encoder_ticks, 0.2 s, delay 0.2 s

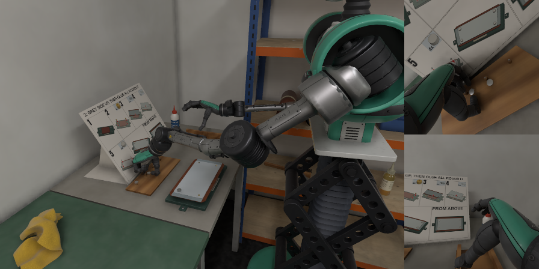R joints -5 31 -9 99 -38 -9 102, 551 -261 124, 71 40 -58, 71 -41 57, 96, tips 15 -23 117, 21 97 124, 4 111 124, -13 106 120, -28 114 95. L joints 49 10 -57 52 21 -47 37, 622 57 4, 1 0 -100, -99 13 -1, 13, tips 18 -27 107, 17 -67 108, 7 -43 74, -10 -40 66, -21 -39 59. Torso joints 347. Base. Camera 178 829 579, 26 -87 -43, -96 -28 -1
1992,2396,1944,3180,1621,1944,3212,96,15,-23,117,21,97,124,4,111,124,-13,106,120,-28,114,95,2600,2158,1399,2638,2288,1511,2467,13,18,-27,107,17,-67,108,7,-43,74,-10,-40,66,-21,-39,59,347,0,0,2048

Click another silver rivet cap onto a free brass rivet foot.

1992,2396,1944,3180,1622,1944,3213,96,15,-23,117,21,97,124,4,110,124,-13,106,120,-28,114,95,2601,2158,1399,2637,2288,1511,2467,4,18,-32,107,18,-59,108,7,-43,74,-10,-41,65,-21,-39,59,347,0,0,2048
